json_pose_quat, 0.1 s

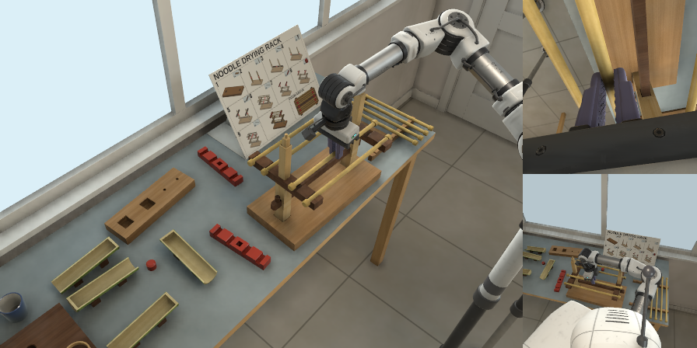R 564 352 220, 5 -16 -99, 96 29 0, 11. Base. Camera -162 963 1100, 61 -32 -72, -47 -88 0
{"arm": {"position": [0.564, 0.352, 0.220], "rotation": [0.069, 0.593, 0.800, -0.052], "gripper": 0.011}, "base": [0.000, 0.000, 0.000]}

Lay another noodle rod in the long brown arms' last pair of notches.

{"arm": {"position": [0.565, 0.350, 0.215], "gripper": 0.000}}
